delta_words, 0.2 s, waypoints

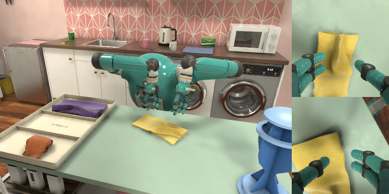R 40 529 1061, 2 100 2, 75 -2 66, 36, tips 0 -27 146, 12 26 146, -12 26 146. L 161 482 912, -17 96 -24, -55 -29 -78, 49, tips 0 33 145, 12 -33 146, -12 -33 146. Base. Camera 1408, 0 41 91, 100 -1 0

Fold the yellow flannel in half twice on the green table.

R open 1t500500500i500500500m500501500 L right 2 up 1 away 1 tipaway 5 ccw 1 tipright 4 close 1t500500500i500501500m500501500 B500500500
